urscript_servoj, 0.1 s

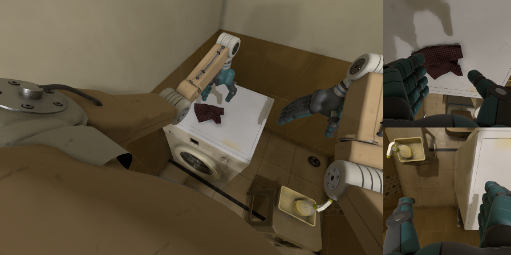R joints 49 11 67 14 -114 -79, 639 -214 1049, 0 0 -100, 1 100 0, 156, tips 0 -96 181, 43 93 184, 14 93 184, -14 93 184, -43 93 184. L joints 46 9 66 12 -109 109, 635 209 1007, 1 0 -100, 15 -99 0, 97, tips 0 63 180, 43 -60 184, 14 -60 184, -14 -60 184, -43 -60 184. Torso joints 670. Camera 83 36 1554, 46 28 -84, 52 -85 0
servoj([0.8625, 0.1927, 1.1724, 0.2480, -1.9925, -1.3732]) # right
rq_move(0) # right
set_thumb([0.000, -0.096, 0.181]) # right
set_index([0.043, 0.093, 0.184]) # right
set_middle([0.014, 0.093, 0.184]) # right
set_ring([-0.014, 0.093, 0.184]) # right
set_little([-0.043, 0.093, 0.184]) # right
servoj([0.8076, 0.1599, 1.1496, 0.2117, -1.9082, 1.8989]) # left
rq_move(97) # left
set_thumb([0.000, 0.063, 0.180]) # left
set_index([0.043, -0.060, 0.184]) # left
set_middle([0.014, -0.060, 0.184]) # left
set_ring([-0.014, -0.060, 0.184]) # left
set_little([-0.043, -0.060, 0.184]) # left
set_torso([0.670])

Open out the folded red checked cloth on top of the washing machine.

servoj([0.8627, 0.1929, 1.1716, 0.2482, -1.9922, -1.3733]) # right
servoj([0.8007, 0.1618, 1.1539, 0.2141, -1.9065, 1.8575]) # left
rq_move(98) # left
set_thumb([0.000, 0.062, 0.180]) # left
set_index([0.043, -0.058, 0.184]) # left
set_middle([0.014, -0.058, 0.184]) # left
set_ring([-0.014, -0.058, 0.184]) # left
set_little([-0.043, -0.058, 0.184]) # left
